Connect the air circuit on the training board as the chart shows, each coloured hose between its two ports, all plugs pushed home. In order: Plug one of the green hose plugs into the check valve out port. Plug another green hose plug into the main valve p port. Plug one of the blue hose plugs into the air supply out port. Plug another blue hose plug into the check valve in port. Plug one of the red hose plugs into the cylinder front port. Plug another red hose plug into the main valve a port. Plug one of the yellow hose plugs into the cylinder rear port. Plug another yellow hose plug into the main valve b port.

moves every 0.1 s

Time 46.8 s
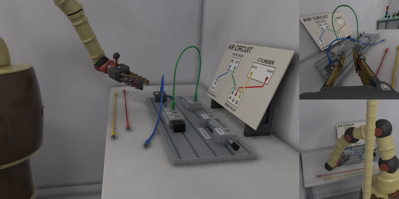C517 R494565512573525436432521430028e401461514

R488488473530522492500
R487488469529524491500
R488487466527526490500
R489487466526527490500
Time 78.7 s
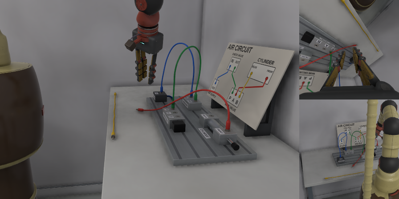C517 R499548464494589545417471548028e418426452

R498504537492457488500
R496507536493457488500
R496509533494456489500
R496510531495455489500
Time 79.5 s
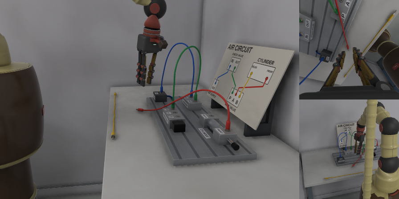C517 R498556487486598514419497441028e421429472

R494532525497470495500
R495538522499484497500
R494539514500494499500
R496530506
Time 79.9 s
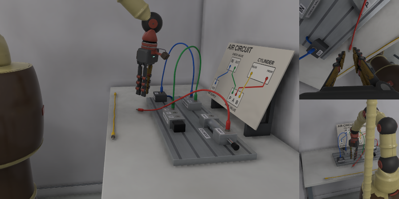C517 R496569497487599505446497416028e425436479

R496517501
hold
hold
hold
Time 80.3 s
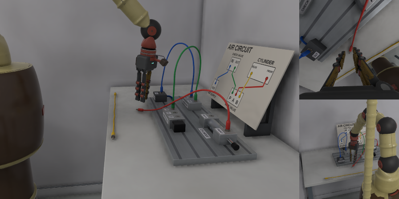C517 R496576498487599505447498415028e426438480

hold
R500499499
hold
R500499498
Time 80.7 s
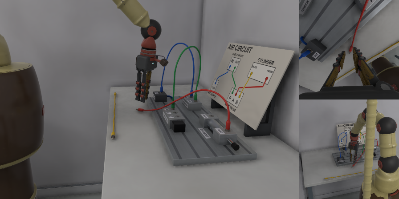C517 R496576497487599506446498416028e426438479

R500499497
hold
R500498499
hold
hold
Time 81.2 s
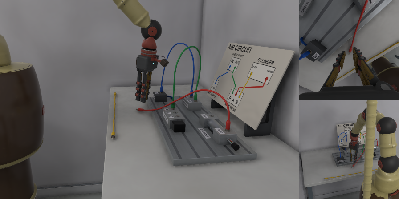C517 R496576497487599506446498416028e426438479

R499502497500504500500
R498506494500508500500
R497510492500513500500
R497510493500515500500
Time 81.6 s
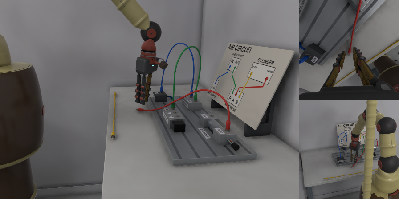C517 R496579495488599507438498421028e427439478

R497511495500515499500
R497511497500514499500
R497513499500509500500
R497514501
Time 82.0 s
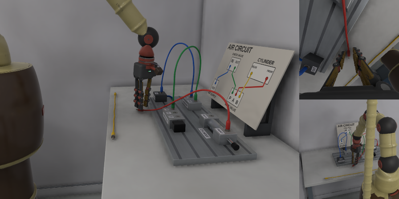C517 R495584494490599509425498434028e428441477

R498513501
R499509500
R499504500
hold
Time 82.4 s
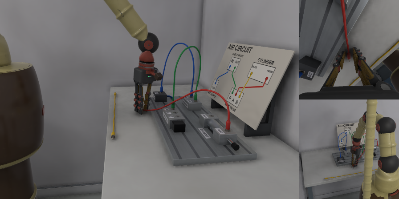C517 R495589494489599509425498434028e429444478

hold
hold
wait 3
R498498500
hold
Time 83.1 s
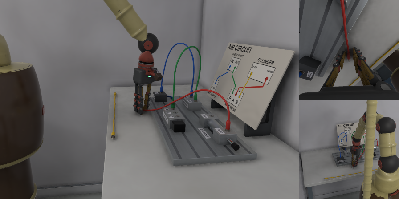C517 R494589495489599509425498434028e429444478

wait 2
R499499499500500500472
hold
R499500499
hold
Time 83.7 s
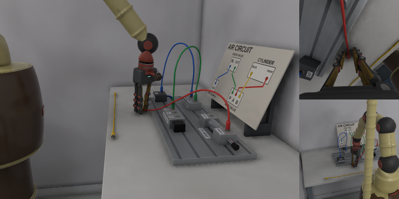C517 R494589495489599509425498434027e429444478

R500500500
R500500500
hold
hold
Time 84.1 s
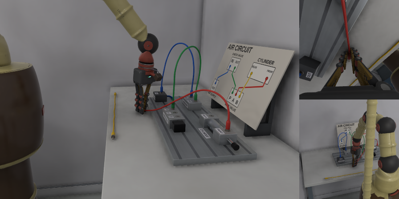C517 R494589495489599509425497434012e429444478

hold
R499497500
R500486498
R500473497500500499500
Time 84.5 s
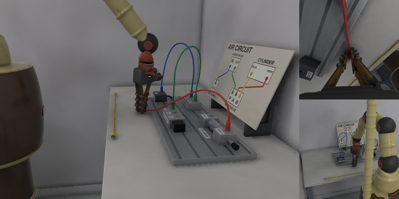C517 R494588494489599509425498434011e429443478

R499459494500498497500
R497455493499495494500
R496462493498492490500
R495474495497489487500
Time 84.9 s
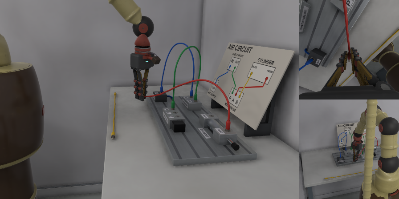C517 R494574492496600508428502431011e419431476

R496481494496487485500
R497481491496487484500
R496479486496488484500
R495479482496488484500
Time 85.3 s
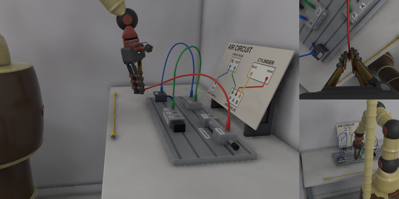C517 R492565488518598503444513418011e406423475

R495481476496489484500
R495485471496490483500
R495489469495490483500
R495491468494490483500
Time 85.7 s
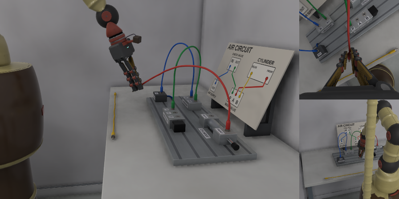C517 R491559478540591502461519410011e392418470

R496493469493491484500
R498494468492493484500
R499496468492495483500e491504492
R500498466493497482500e496506492
